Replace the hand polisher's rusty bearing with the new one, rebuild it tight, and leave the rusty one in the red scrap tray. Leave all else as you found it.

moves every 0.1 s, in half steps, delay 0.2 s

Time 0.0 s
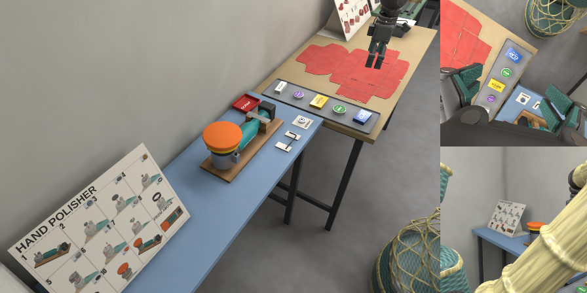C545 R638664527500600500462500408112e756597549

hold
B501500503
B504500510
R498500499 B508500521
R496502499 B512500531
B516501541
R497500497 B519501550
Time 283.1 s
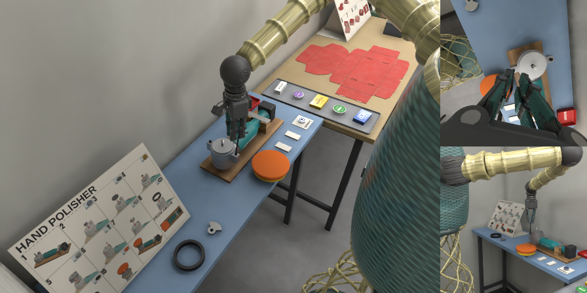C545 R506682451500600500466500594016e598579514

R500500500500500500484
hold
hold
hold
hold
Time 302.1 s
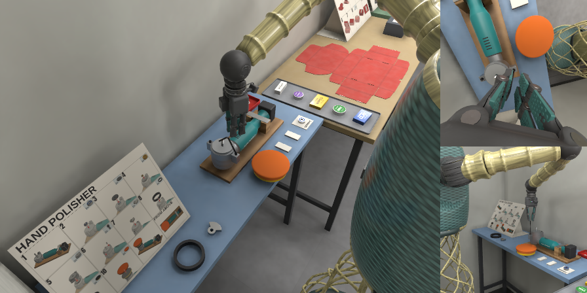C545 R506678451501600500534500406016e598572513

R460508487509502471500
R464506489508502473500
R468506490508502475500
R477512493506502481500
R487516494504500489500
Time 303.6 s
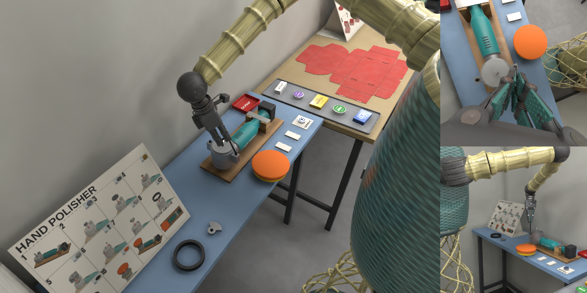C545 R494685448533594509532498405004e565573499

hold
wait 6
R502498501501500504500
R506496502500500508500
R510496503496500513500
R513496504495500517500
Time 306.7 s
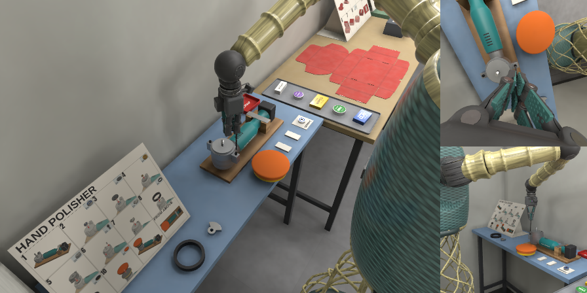C545 R502677450500600500533500406004e594571511

R498488506500538500500
R496476511500578500500
R498472512500594500500e515484500
R501474509500594500500e514486502
R503480509500594500500e513486500
R503484511501594498500e511486499
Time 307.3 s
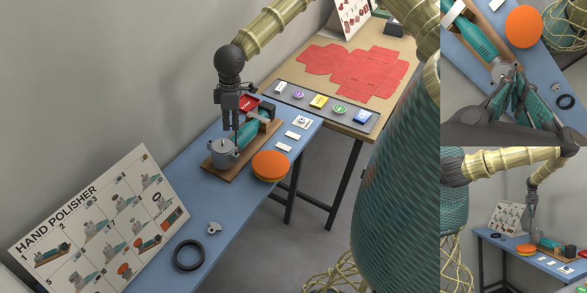C545 R502673452500600500487500401004e596569511

R502488513501594498500
R497486516502594501500
R495492515500594500500
R491498514500594500500
R489500515500594500500
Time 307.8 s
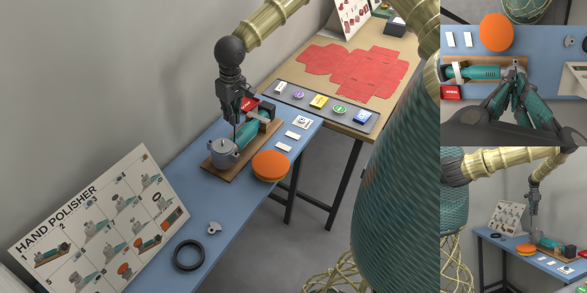C545 R502669456500600500415500447004e599565511

R489500515500594500500e496494499
R487500515500594500500e494496498
R485500514502594501500e489492495
R482500511502594501500
R481498509500594500500
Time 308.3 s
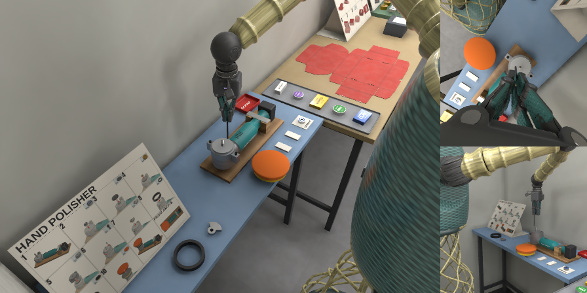C545 R500669460500600499405500532004e598562510

R479500508500594500500
R479500508500594500500
R477500507500594500500
R475498507500594500500
R475498505502594501500e476488488
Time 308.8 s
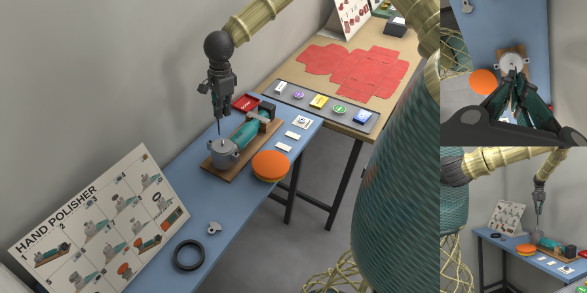C545 R494669463500600500464500593004e593559508

R476500503502594501500e477488487
R477504501500592500500
R477508501500594500500
R479514500500594500500
R482520498500594500500
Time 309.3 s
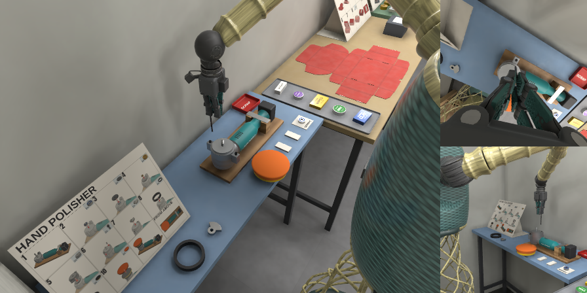C545 R488669464500600500549500587004e587555504

R484522497500594500500
R486522498502594501500
R487520500502594501500
R487520502500594500500
R489520503500594500500
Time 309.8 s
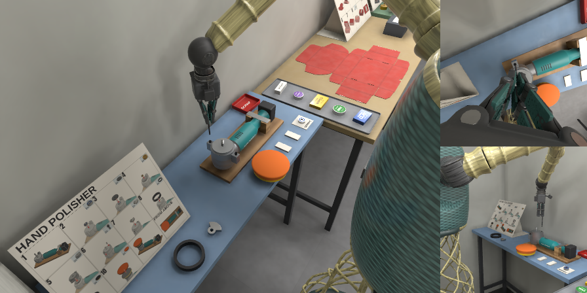C545 R483675464500600500599500517004e578552499

R492520506500588500500
R494518505500554500500e483500493
R497514501500520500500e492508500
R500508500e496506501
hold
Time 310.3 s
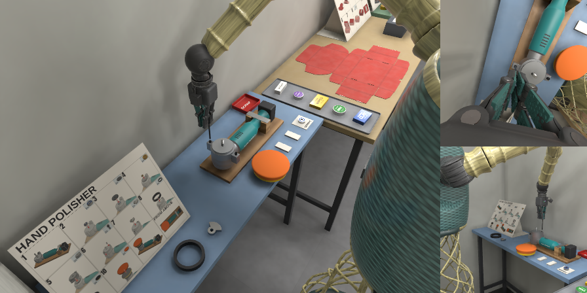C545 R480680466500600500583499444004e571549495

hold
hold
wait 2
R498500493
R497502491
R498502493
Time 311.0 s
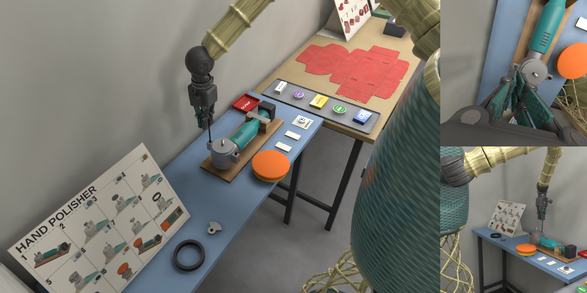C545 R480681466500600500582500443004e571550495

R501502498
hold
hold
hold
hold
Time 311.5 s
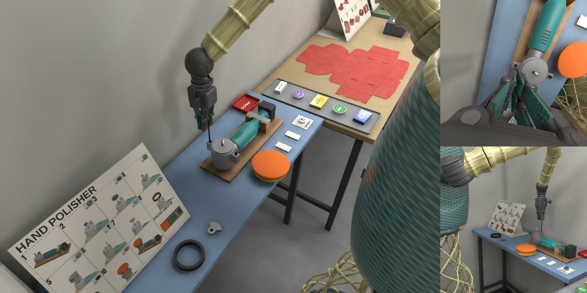C545 R480682464500600500582500443004e570550494

hold
hold
R500500500
R499500502
hold
R500500500
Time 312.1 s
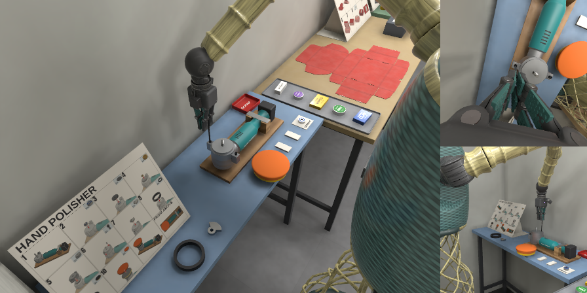C545 R480682465500600500582500443004e570550494

R501504498
R501506498
R501508498
R500510500
R500512500
hold
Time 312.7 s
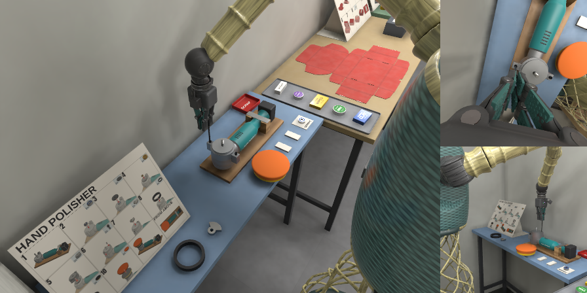C545 R480682465500600500582500443004e570550494

R500514500
hold
hold
R502514501498494499500
R503512499498486499500
R503512499499478502500
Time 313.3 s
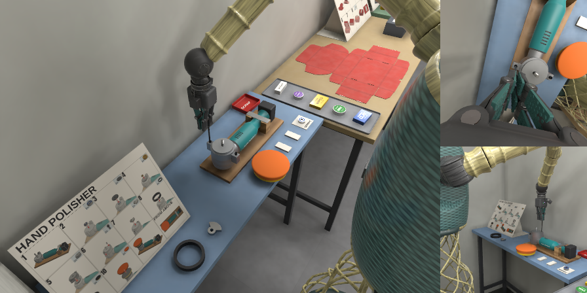C545 R480682465500600500582500443004e569550494

R503514497499472502500
R505514497498470499500
R505512497498468499500
R504512499497468501500
R504512499497468501500
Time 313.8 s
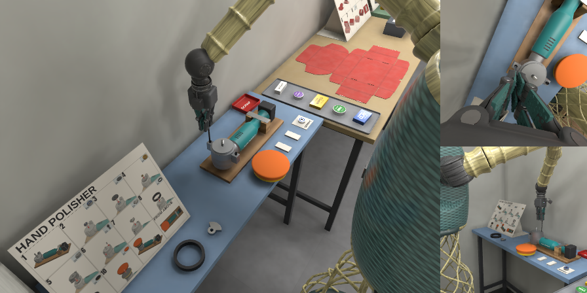C545 R481682464501600501592500461004e570552495

R504512499498468499500
R504512499498468499500
R504512499498470499500
R504512499498470499500
R506512500498468499500
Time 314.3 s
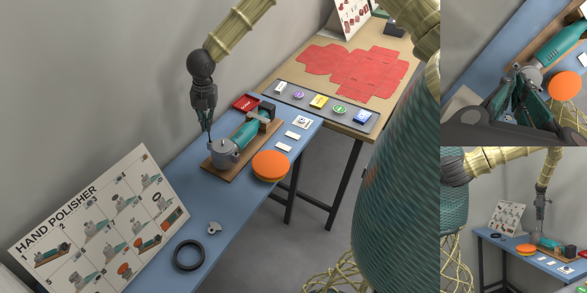C545 R482682464500600501599500490004e572554497

R506512500498468499500
R506512502498468499500
R506512502498468499500
R506512502498468499500
R504512501500470500500
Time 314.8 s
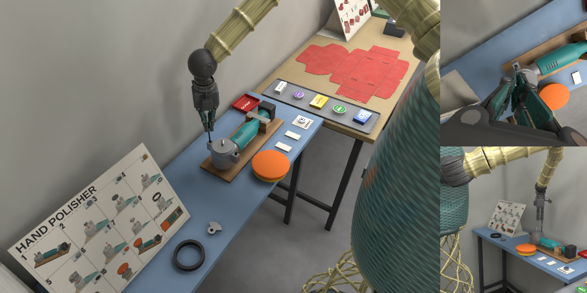C545 R483682464500600500598500518004e574555499

R504512501500476500500
R502512501498482499500
R501512503498490499500
hold
hold
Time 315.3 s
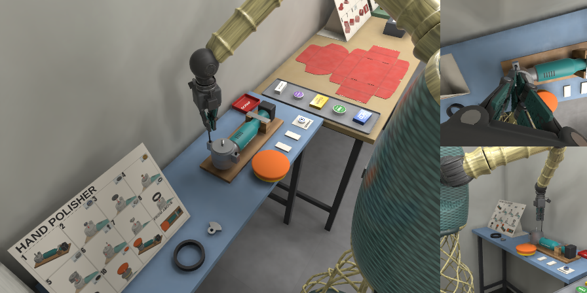C545 R484682464500600500591500541004e576557500

hold
R500506500
R500500500
R499498502
hold
hold
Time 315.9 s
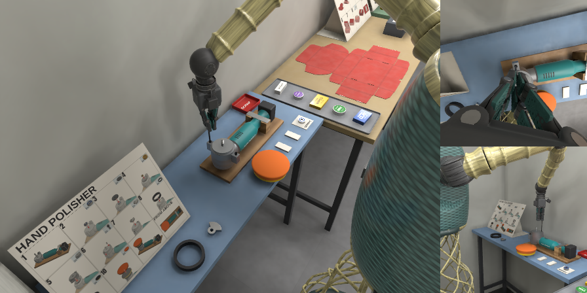C545 R484682464500600500590500543004e576557501

R500500500
hold
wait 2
R501502498
R501506498
R501508498
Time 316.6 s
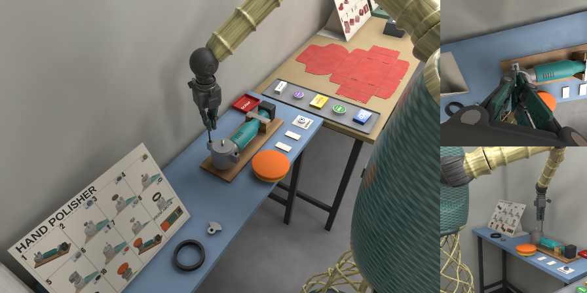C545 R484682464500600500590500543004e577557501

R500510500
hold
hold
hold
R502510501500492500500
R504510501500482500500
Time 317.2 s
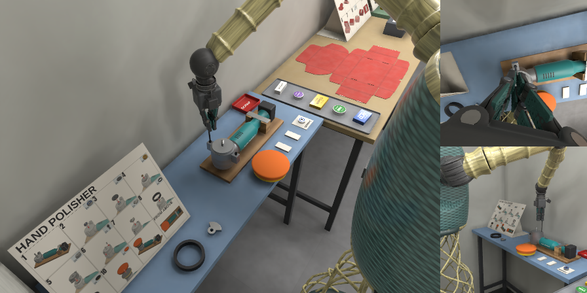C545 R484682464500600500590500543004e576557501

R504510501500474500500
R504510501498468499500
R503510503498470499500
R503510503498478499500
hold
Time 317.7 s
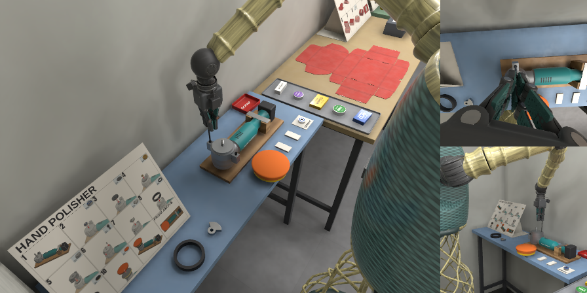C545 R484682464500600500581500558004e577558501

R502510501500496500500
hold
hold
R500510500501492498500
R502510501501484498500
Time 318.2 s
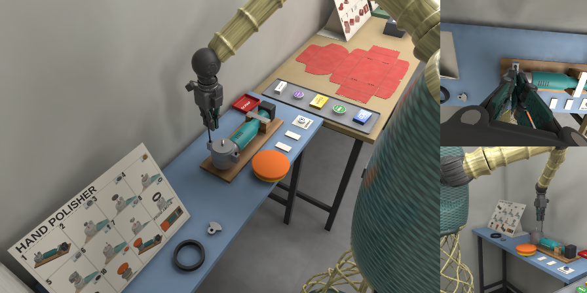C545 R485682465500600500575500566004e578559502

R503510503500474500500
R503510503498468499500
R503510503498470499500
R503510503500478500500
R502510501500488500500
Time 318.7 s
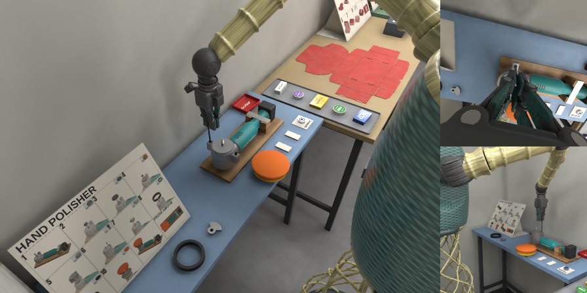C545 R485682465500600500563500578004e579560503

hold
hold
R502510501499492497500
R502510501499482497500
R503510503498474499500
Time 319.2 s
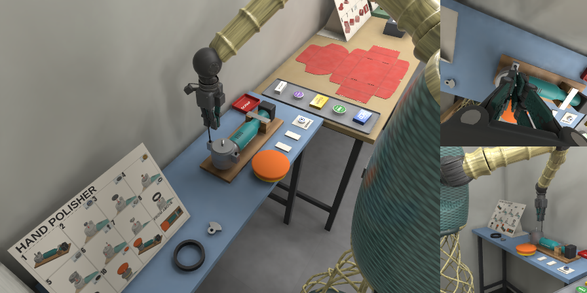C545 R486682465500600500554500584004e580560503

R503510503498468499500
R503510503498470499500
R501510503501478498500
R502510501501488498500e501514504
Re501514504
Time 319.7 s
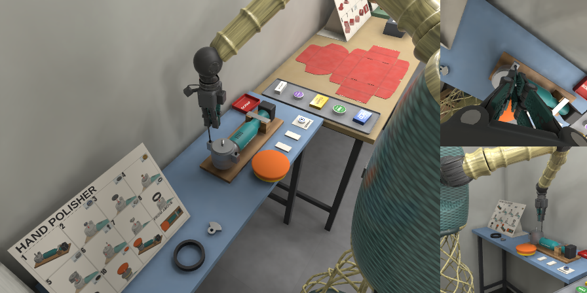C545 R486682466500600500534500594004e581562504

hold
hold
R500510500499492497500
R499510502499484497500
R501510503498474499500
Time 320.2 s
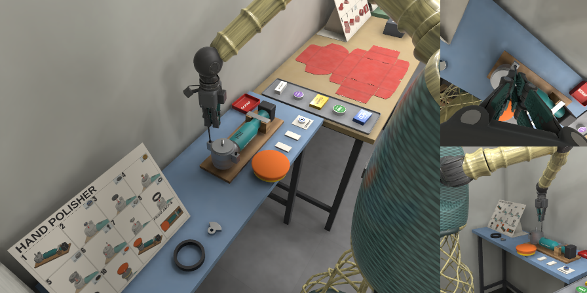C545 R486682466500600500529500596004e582563505

R503510505500468500500
R503510505500470500500
R501510503499478497500
R499510502499488497500
R500510500
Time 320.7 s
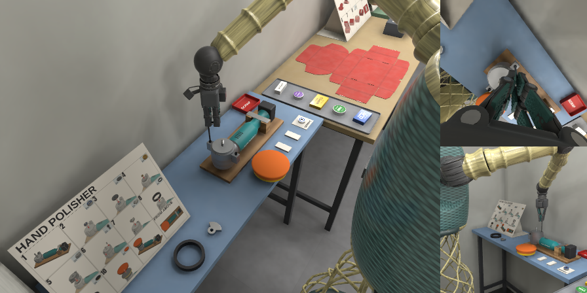C545 R486682467500600500507500600004e583564506

hold
R502510501500500500500
hold
hold
R500506500
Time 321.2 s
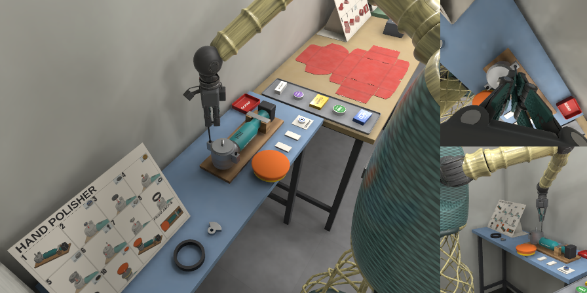C545 R486682467500600500501500600004e583564506

R502502501
hold
R503502499
R503504499
R503506499
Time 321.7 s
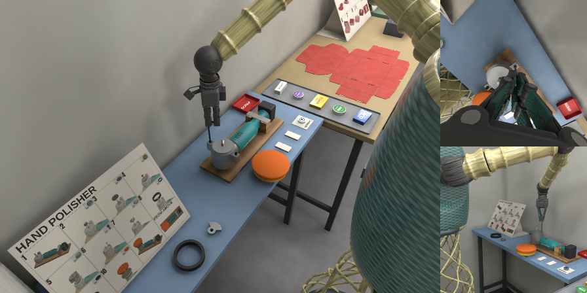C545 R486682467500600500501500600004e583564506

hold
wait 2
R502508501501492498500
R502508501501484498500
R502508501499476497500
R502508501499470497500
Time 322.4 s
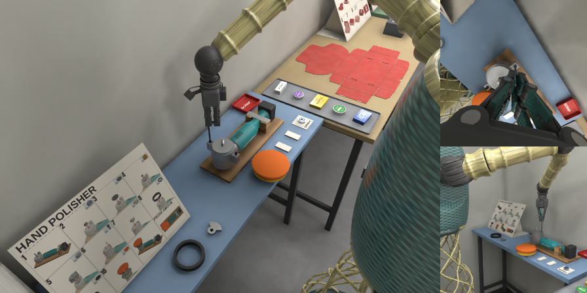C545 R486682467499600500501500600004e584564506

R501508503499472497500
R502508501501480498500
R502508501501488498500
hold
hold
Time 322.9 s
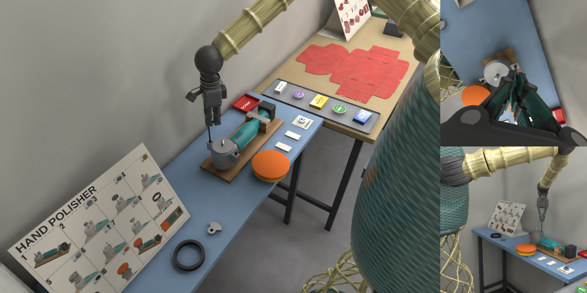C545 R487682468499600500477500597004e584565507

R502508501499494497500
R502508501499484497500
R502508501501474498500
R501508503501470498500
R501508503499474496500
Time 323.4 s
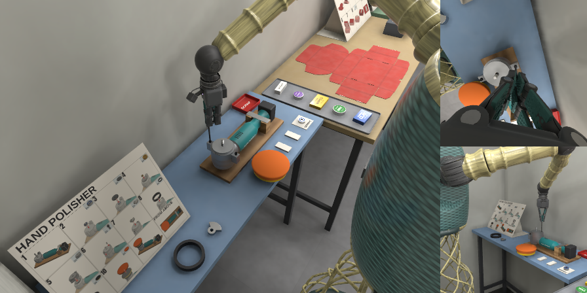C545 R487682468499600500472500596004e585566507

R501508503499480496500
R502508501501488498500
hold
hold
hold
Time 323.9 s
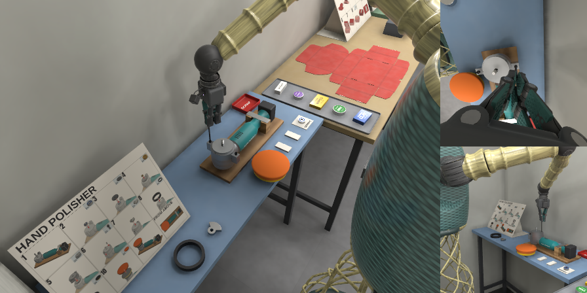C545 R486682469499600500452500588004e585567507

R502508501499492496500
R499508502499484497500
R499508502501476498500
R499506504501470498500
R499506504501472498500
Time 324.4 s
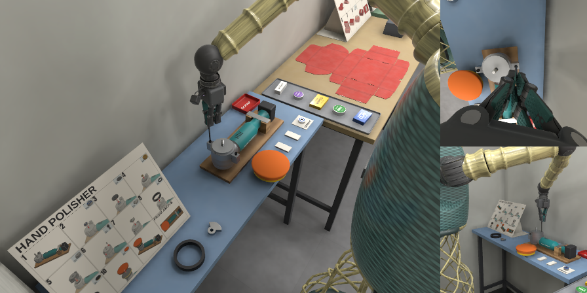C545 R486682469499600500446500584004e585567508

R501506504501480498500
R501506503501490498500
R502506501501496498500
hold
hold
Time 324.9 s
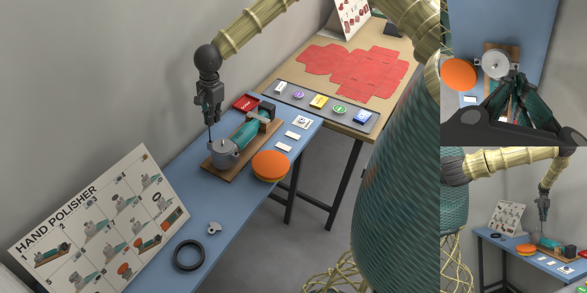C545 R486682470500600500431500572004e585568508

R501506503501492498500
R499508504501484498500
R499508504501476498500
R499508504501470498500
R499506504501472498500
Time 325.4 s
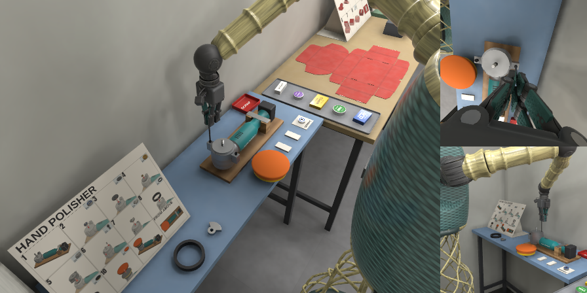C545 R486682470499600500426500568004e585568508

R499506502501480498500
R500506500501490498500
hold
R502506501
hold
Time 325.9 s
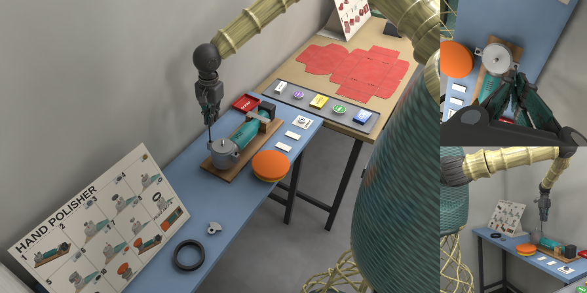C545 R485682471500600499414500552004e586569508

hold
R503508499503502499500
R503508499503508499500
R503508499501512498500
R503508499501516498500
